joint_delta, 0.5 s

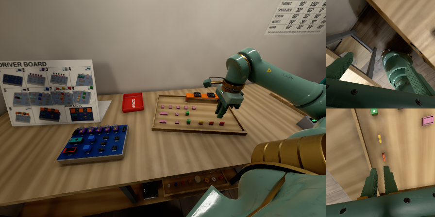R joints 131 107 -101 131 -136 136 -76, 308 -456 93, 1 1 -100, 76 -65 0, 15. L joints 146 64 -107 103 164 -136 91, 451 359 237, 0 0 -100, 0 -100 0, 110. Torso joints 230. Base. Head -38 40. Camera 181 -52 413, 61 -47 -64, -61 -79 0

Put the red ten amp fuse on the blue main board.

R457569473472478423453500 B500500500
